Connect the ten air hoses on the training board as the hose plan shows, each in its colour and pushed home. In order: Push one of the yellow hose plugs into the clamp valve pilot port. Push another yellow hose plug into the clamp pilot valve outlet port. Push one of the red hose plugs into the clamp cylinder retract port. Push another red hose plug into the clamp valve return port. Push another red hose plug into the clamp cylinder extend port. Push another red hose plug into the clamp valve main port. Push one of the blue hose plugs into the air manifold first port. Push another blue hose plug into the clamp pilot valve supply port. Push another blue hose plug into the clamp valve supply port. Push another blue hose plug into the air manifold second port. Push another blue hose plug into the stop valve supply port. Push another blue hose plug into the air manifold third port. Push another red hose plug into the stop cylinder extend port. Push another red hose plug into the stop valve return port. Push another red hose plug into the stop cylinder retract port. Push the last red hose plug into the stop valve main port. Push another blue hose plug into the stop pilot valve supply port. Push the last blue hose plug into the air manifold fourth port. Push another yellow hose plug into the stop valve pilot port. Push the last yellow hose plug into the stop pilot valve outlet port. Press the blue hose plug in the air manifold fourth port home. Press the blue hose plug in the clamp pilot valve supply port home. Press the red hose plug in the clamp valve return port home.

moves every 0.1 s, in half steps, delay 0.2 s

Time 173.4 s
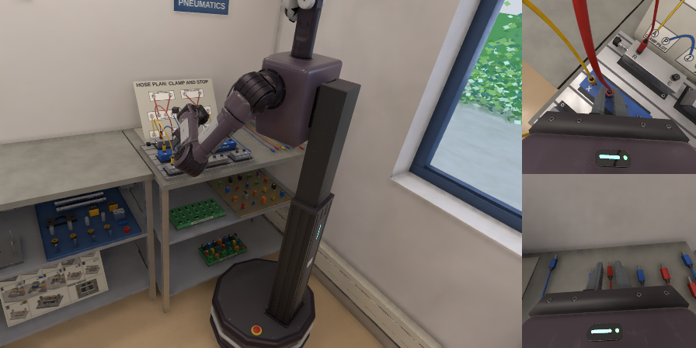C531 R489683727453558567581499558022e580630632 L422674583445582519533500595012e459635487

L501504499
L500506497
hold
L500508497500500500500
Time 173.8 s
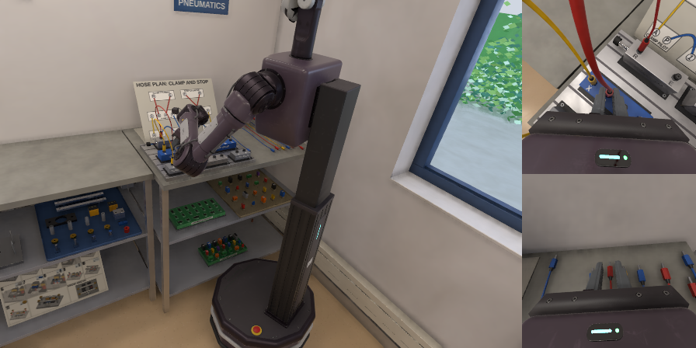C531 R489683727453558567581499558022e580630632 L422675583445582518532500595012e459635487

L500508497
L500510497
L500512497
L502512496
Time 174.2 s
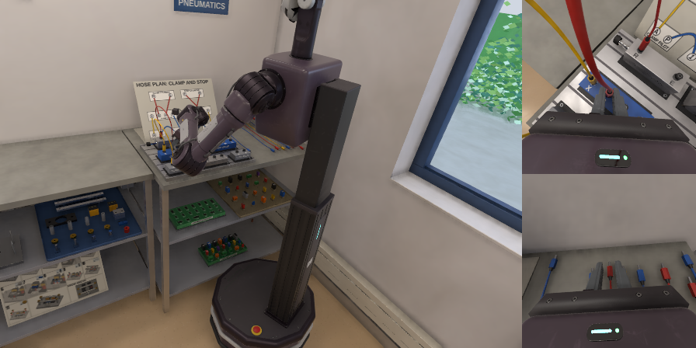C531 R489683727453558567581499558022e580630632 L422676583445582518532500595012e458634487

L502514496
L500514497499500499500
L500516497500500500500
hold
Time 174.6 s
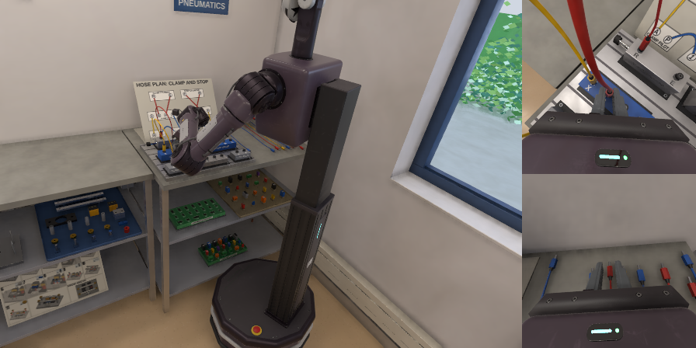C531 R489683727453558567581499558022e580630632 L422676583445581519532500595012e457633486

L500516494499500499500
L500516494497500500500
L499500499500500500500
hold
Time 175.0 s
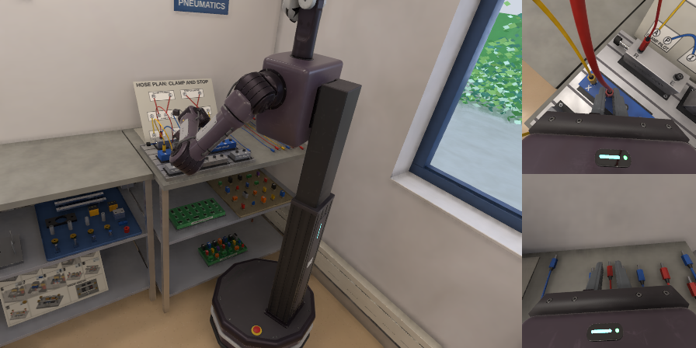C531 R489683727453558567581499558022e579630632 L422676583443580519532500595012e457632486

hold
hold
hold
hold
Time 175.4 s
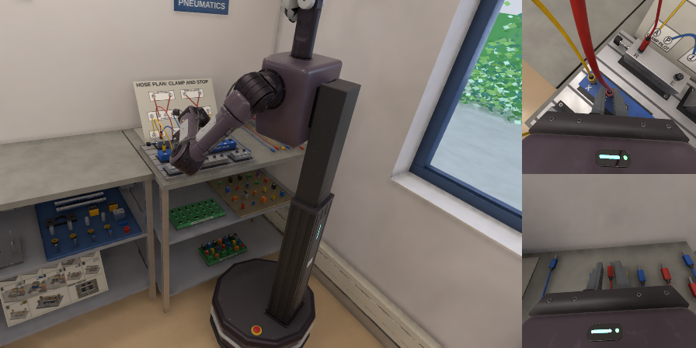C531 R489683727453558567581499558022e580630632 L422676583444580519532500595012e457633486

L499504499
L500508497
L500512497
L500516497
L500520497
L500522497
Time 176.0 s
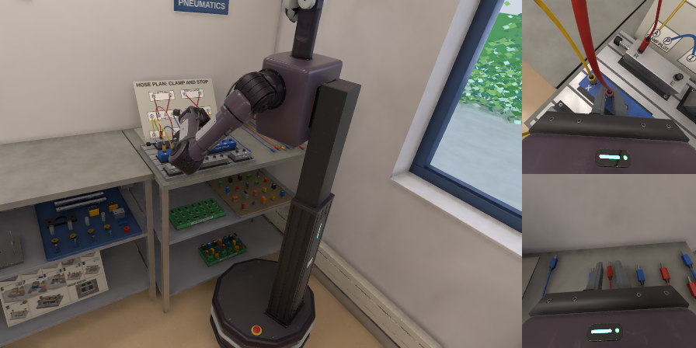C531 R489683727453558567581499558022e580630632 L422676583443580519532500595012e456632486

L500526497
L500530497
L499500499500500500500
L499502499500502497500
